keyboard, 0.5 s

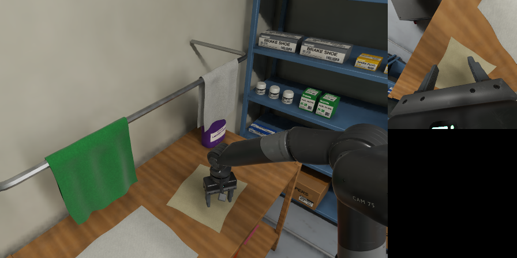R 76 790 627, 0 100 0, -97 0 -25, 73. Camera 1760, -1 59 81, 100 2 0

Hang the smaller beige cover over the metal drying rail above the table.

> a10 f63 w22 q1
